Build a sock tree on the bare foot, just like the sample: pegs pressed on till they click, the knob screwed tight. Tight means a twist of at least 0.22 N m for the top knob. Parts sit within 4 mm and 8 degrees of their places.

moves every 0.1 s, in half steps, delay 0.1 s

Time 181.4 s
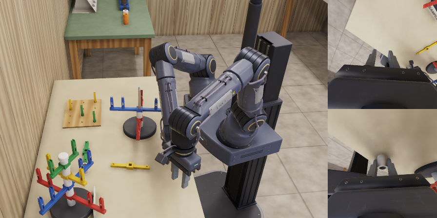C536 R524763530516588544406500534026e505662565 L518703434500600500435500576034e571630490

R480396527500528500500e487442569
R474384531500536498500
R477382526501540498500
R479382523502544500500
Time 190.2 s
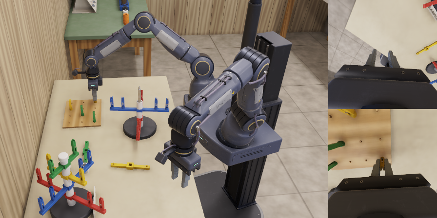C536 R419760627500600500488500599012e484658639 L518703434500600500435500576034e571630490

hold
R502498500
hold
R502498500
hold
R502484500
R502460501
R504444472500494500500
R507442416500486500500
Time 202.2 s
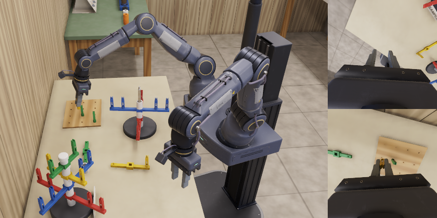C536 R409740582481598491454500589012e485653623 L518703434500600500435500576034e572630490

R576494386500444500500
R575500388500446500500
R578504387500446498500
R579504389500446498500
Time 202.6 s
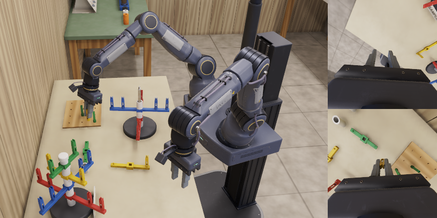C536 R428739554488598484419500559012e487651613 L518703434500600500435500576034e571630490

R576502394498450500500
R574508396498454500500
R571514399498458500500
R566520406500466500500
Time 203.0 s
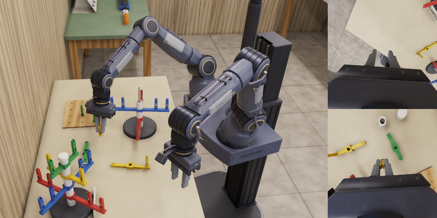C536 R442740533494598480404500529012e487653605 L518703434500600500435500576034e571630490

R560526416500474500500
R540538443498484500500e492534459
R519546475498494500500
R506546492
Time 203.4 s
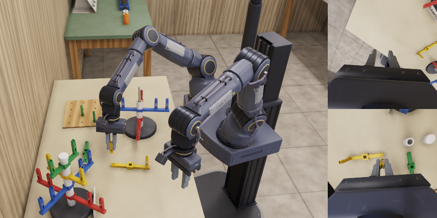C536 R455746515498598480400500509012e486659593 L518703434500600500435500576034e572630490

R502536500
R501520504
hold
hold
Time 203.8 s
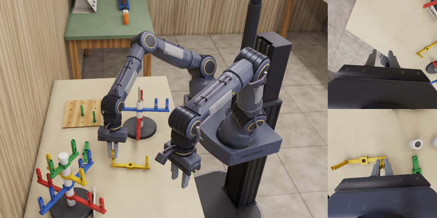C536 R455755514499598479400500508012e485663591 L518703434500600500435500576034e572631490

R500498502
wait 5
R501500504
hold
R501498504
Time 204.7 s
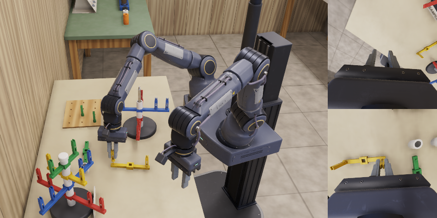C536 R455755514498598479400500508012e485663591 L518703434500600500435500576034e572631490

hold
hold
R502508501500498500500
R502516500500496500500
R502518500
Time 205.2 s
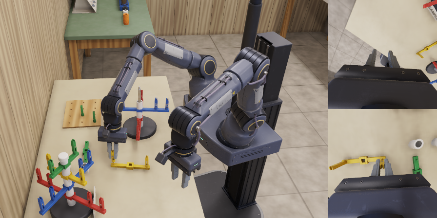C536 R455757514499598479400500506012e484664591 L518703434500600500435500576034e572631490

R502518501
R500516502
R500516502
hold
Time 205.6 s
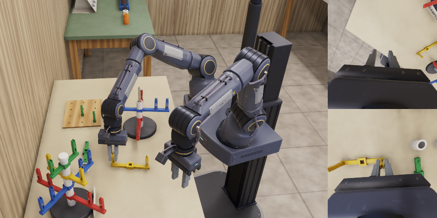C536 R455759514499598479400500506012e484665590 L518703434500600500435500576034e572631490

R500508502
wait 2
R500506502500500500521
R502504501
hold
R502502501
hold
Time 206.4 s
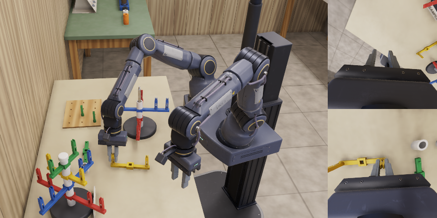C536 R455760514499598479400500506020e484666590 L518703434500600500435500576034e571631490

R502492501
R503474503
R501454504
R499432506
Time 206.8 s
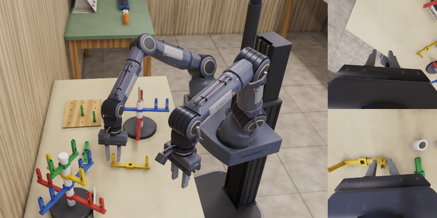C536 R456758514499598479400500506033e484665590 L518703434500600500435500576034e572631490

R500418510
R499404531502510500500
R497396556504522499500
R496398573504530499500
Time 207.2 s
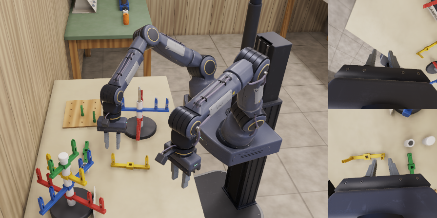C536 R455740517498598480400500509033e488655595 L518703434500600500435500576034e572631490

R496404581506536499500
R495414594507544496500
R496432608507548496500
R497456618507548496500
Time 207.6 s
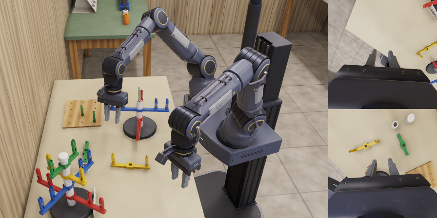C536 R454719534494599485407500536033e497641608 L518703434500600500435500576034e571631490

R496474624507550494500e534468566
R495490628506552492500e531476563
R495500628507550494500e531480554
R494512633507550494500
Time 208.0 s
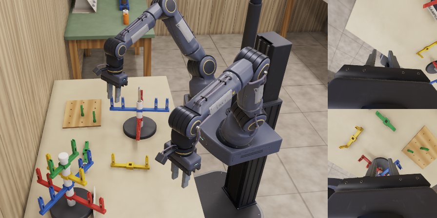C536 R453713560494599492427501568033e506633623 L518703434500600500435500576034e571630490

R496524630506548492500
R497540628504546493500
R499554617504542493500
R501562600503534493500
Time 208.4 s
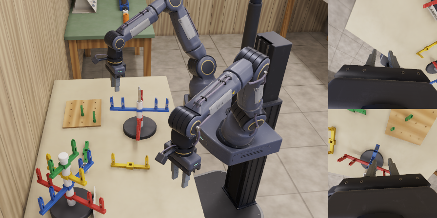C536 R452718588496600497456501590033e512631634 L518703434500600500435500576034e571630490

R500562580501526496500
R501548555501516498500
R499528533502508500500
R499512515
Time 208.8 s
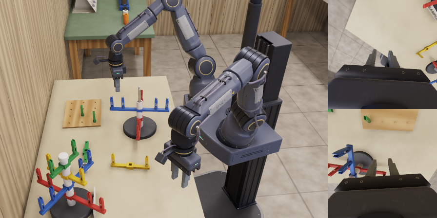C536 R451731606500600499476501597033e511632637 L518703434500600500435500576034e571630490

R501502506500502500500
hold
hold
hold
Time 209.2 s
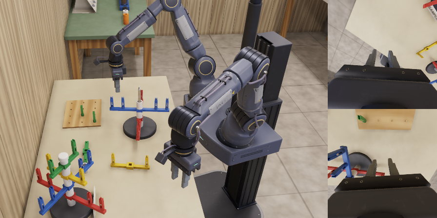C536 R451733608500600499478501597033e511632638 L518703434500600500435500576034e571630490

hold
R502498500
R501500498
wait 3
B500500497
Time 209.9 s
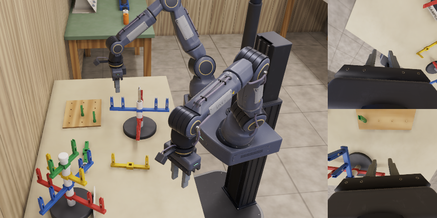C536 R451733608500600499477501597033e511632638 L518703434500600500435500576034e571630490

B500500487
B500500473
B500500459
B500500447
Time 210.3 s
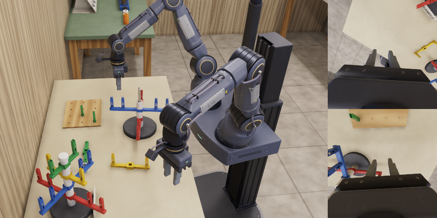C536 R453733615500600500483500599033e513632641 L509703438500600500440500580034e568630491

B500499438
B500499431
B500500428
B500500430
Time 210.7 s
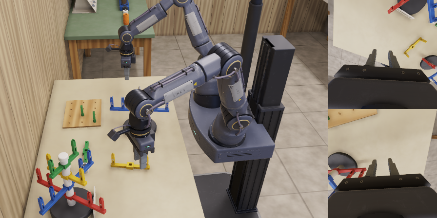C536 R462733641500600499503501600033e525632653 L483703456500600500457500590034e551630496

B500499432
B500499439
B500500448
B500500459
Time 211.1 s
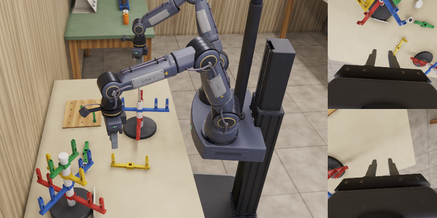C536 R477733664500600499522501597033e542632664 L461703479500600500475500597034e535630504

B500500472
R502498500 B500500487
hold
hold
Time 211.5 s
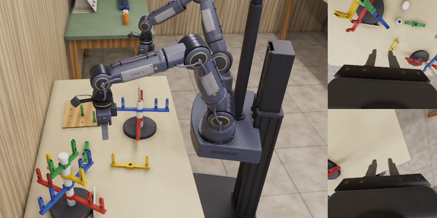C536 R483733671500600499529501596033e549632667 L454703488500600500482500598034e528630509

L511516514500502500514
L519536530500506500500
L529558547500512500500
L536576557500516500500
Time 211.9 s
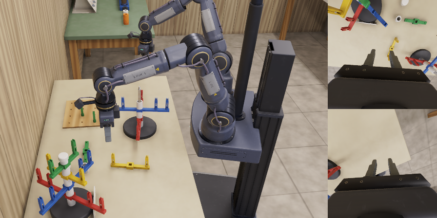C536 R483733671500600500529501596033e549632667 L458711493500600500487500599048e531629510

L543586562500520500500
L546588563500522500500
L544588564500520500500
L541584560500516500500
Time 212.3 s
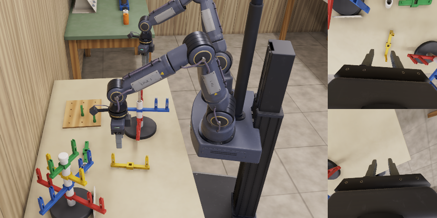C536 R483733671500600500529501596033e549632667 L466728506500600500500500600048e533628510

L530568542502510501500
L521556528502508501500
L512544516500504500500
L505532505
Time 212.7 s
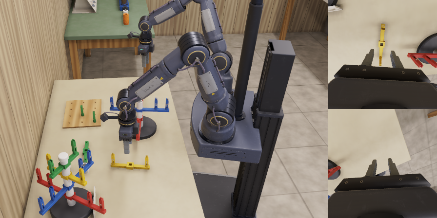C536 R483733671500600499529501596033e549632667 L471743514500600500508500600048e529629512

L504516499
L502504500
hold
hold
hold
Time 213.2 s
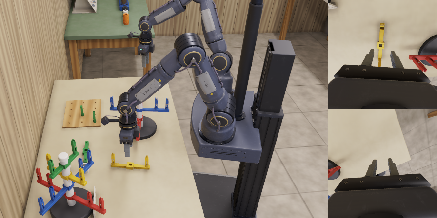C536 R483733671500600499529501596033e549632667 L472746515500600500508500600048e526631513

L505528495
L508558492500498500500
L508568492
L507566494500498500500
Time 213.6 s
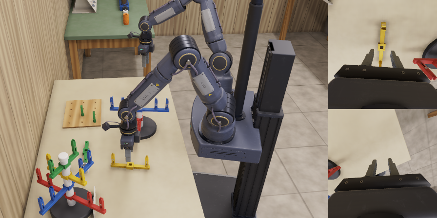C536 R483733671500600499529501596033e549632667 L472755513500600500507500600048e521633513

L505556497
L504548499500500502460
L502528500500500502460
L500508500500500500460
